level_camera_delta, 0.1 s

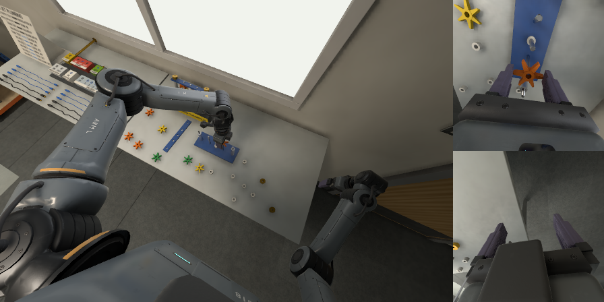R 510 748 90, 0 100 0, 89 0 -46, 94. L -19 720 333, 0 100 0, 45 0 89, 57. Base. Head 28 69. Camera 849, 0 93 36, 100 0 0

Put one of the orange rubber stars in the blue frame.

R500500500 L500504500500500500496
